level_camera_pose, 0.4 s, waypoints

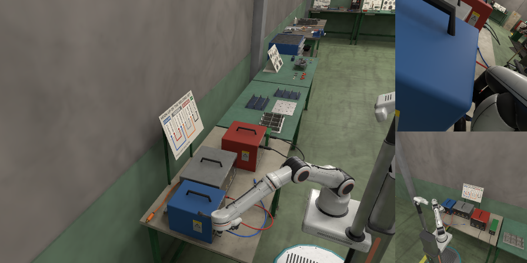R 100 1253 1025, -11 99 8, 51 -2 86, 0, tips 24 50 154, 26 79 157, 9 64 89, -14 61 80, -31 59 72. Base. Camera 1318, -1 52 85, 100 3 0
R525813506489599508551498586000t500500500i500500500m500500500r500500500l500500500 B500500500

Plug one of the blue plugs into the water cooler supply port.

R522813507489599508547498588000t503520490i504480488m500500501l501500500
